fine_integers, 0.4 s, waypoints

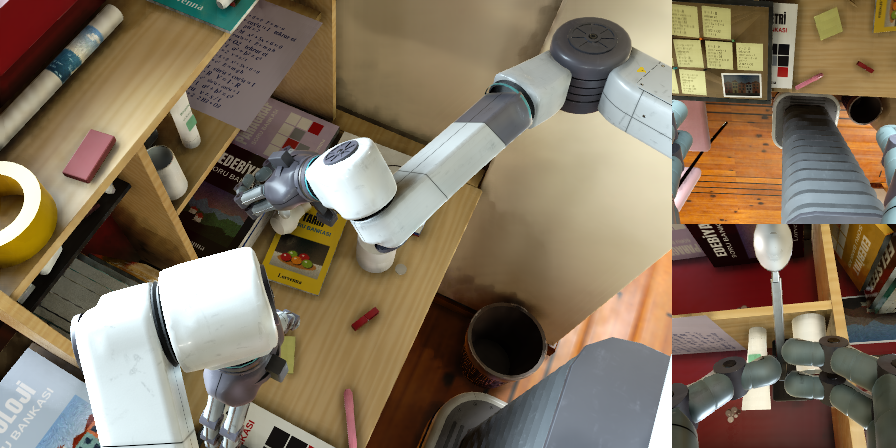R 690 -86 443, 72 -7 -69, 9 100 -1, 0, tips 0 -10 129, 12 7 131, -12 7 130. L 513 180 549, 0 0 -100, 0 -100 0, 126, tips 0 75 145, 12 -74 147, -12 -74 147. Camera 380 273 1192, 20 -42 -89, -89 -45 1
68966,-8559,44256,1076,23276,-551,49,0,-1048,12928,1152,696,13060,-1151,726,12963,51317,18019,54896,31411,8,-39,12610,0,7515,14544,1152,-7409,14653,-1152,-7409,14653

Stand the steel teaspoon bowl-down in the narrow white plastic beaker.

75079,-8399,52176,-2867,21577,1473,0,0,-768,12775,1152,296,12760,-1151,581,12890,51329,17995,54905,31418,9,-42,12610,0,7515,14544,1151,-7409,14653,-1152,-7409,14653
